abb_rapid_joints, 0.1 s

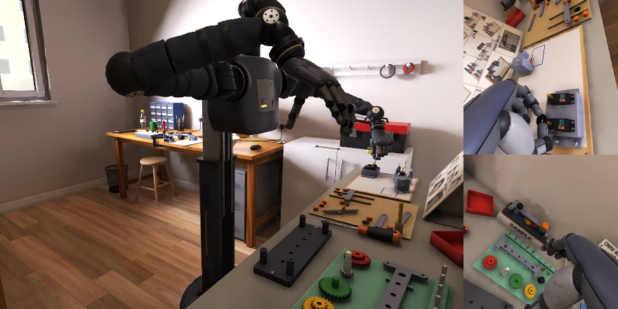R joints 106 89 -86 124 -100 77 -144, 447 -376 314, 0 0 -100, 100 0 0, 96, tips 15 -12 123, 21 106 124, 4 106 125, -13 107 122, -28 104 102. L joints 58 86 -79 91 124 -51 -74, 436 451 75, 0 3 -100, -49 87 2, 5, tips 18 -32 106, 18 -60 108, 6 -44 64, -10 -43 57, -21 -41 52. Torso joints 727. Base. Camera 646 -942 388, -57 79 -22, 81 59 0
T_ROB_R: MoveAbsJ [106.1,88.8,-85.6,124.1,-99.8,76.6,-143.5], vmax, fine, tool0;
T_ROB_R: g_MoveTo 96.0;
T_ROB_R: Set_thumb [15.0,-12.0,123.1];
T_ROB_R: Set_index [21.1,105.7,124.2];
T_ROB_R: Set_middle [4.0,106.2,125.3];
T_ROB_R: Set_ring [-12.5,106.7,121.6];
T_ROB_R: Set_little [-28.1,104.4,102.2];
T_ROB_L: MoveAbsJ [57.5,85.9,-79.2,91.4,123.8,-51.4,-73.9], vmax, fine, tool0;
T_ROB_L: g_MoveTo 4.7;
T_ROB_L: Set_thumb [18.0,-32.4,106.3];
T_ROB_L: Set_index [18.4,-59.8,108.0];
T_ROB_L: Set_middle [6.4,-44.3,64.3];
T_ROB_L: Set_ring [-10.0,-42.8,57.2];
T_ROB_L: Set_little [-21.4,-40.9,52.3];
Set_torso [727.3];
Set_base [0.0,0.0,0.0];

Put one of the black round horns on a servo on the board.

T_ROB_R: Set_thumb [14.9,-11.9,123.1];
T_ROB_L: MoveAbsJ [57.5,86.0,-79.3,91.8,123.3,-51.0,-73.4], vmax, fine, tool0;
T_ROB_L: g_MoveTo 0.9;
T_ROB_L: Set_thumb [17.9,-33.8,105.0];
T_ROB_L: Set_index [19.0,-56.6,106.3];
T_ROB_L: Set_ring [-10.1,-43.0,57.0];
T_ROB_L: Set_little [-21.0,-40.9,52.3];
